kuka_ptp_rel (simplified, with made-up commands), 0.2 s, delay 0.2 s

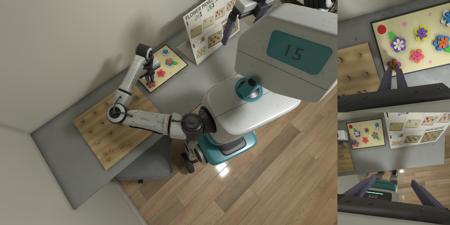R joints 140 25 -81 90 140 -115 81, 290 -93 373, 0 0 -100, 0 -100 0, 128. L joints 80 56 -71 106 -93 102 -121, 446 277 43, 0 0 -100, 18 -98 0, 14. Torso joints 383. Base. Camera -86 390 930, 33 -13 -94, -43 -90 -2

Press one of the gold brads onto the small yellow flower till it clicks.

L: PTP_REL {A1 -0.28, A2 0.02, A3 -0.12, A4 0.02, A5 -0.24, A6 -0.30, A7 -0.04}
L: GRIP(7.0)
